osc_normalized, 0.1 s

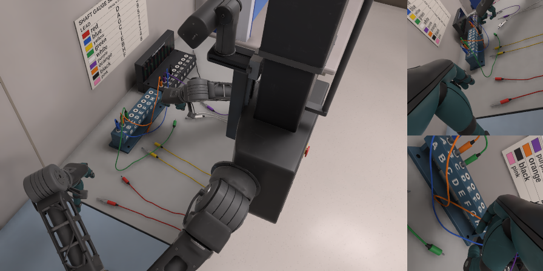R 443 -238 107, 13 -41 -90, 98 20 5, 12, tips 17 28 106, 17 66 108, 6 43 74, -10 40 66. L 444 287 226, 0 0 -100, -34 94 0, 96, tips 15 12 123, 21 -106 124, 4 -106 125, -13 -107 122. Base. Camera -86 666 1148, 26 -60 -76, -90 -43 3

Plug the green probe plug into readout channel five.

[0.000, -0.001, -0.046, -0.113, -0.007, 0.011, 0.75, 0.000, 0.000, 0.000, 0.000, 0.000, 0.000, 0.000, 0.000, 0.000, 0.000, 0.000, 0.000, 0.000, 0.000, 0.000, 0.000, 0.000, 0.000, -1.00, 0.000, 0.000, 0.000, 0.000, 0.000, 0.000, 0.000, 0.000, 0.000, 0.000, 0.000, 0.000, 0.000, 0.000, 0.000]
